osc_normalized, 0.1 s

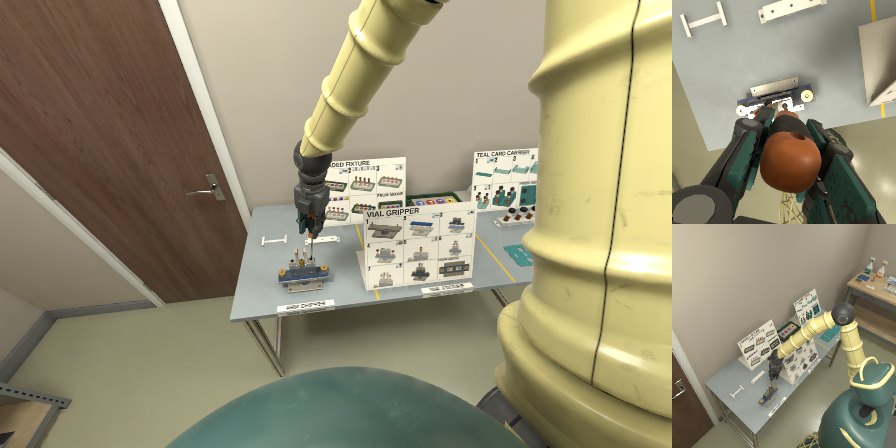R 617 -67 289, 5 8 -100, -60 -79 -10, 30. Camera 129 -21 752, 71 -18 -68, -24 -97 0

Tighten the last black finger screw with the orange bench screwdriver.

[0.000, 0.000, 0.000, 0.010, 0.023, -0.212, 0.62]
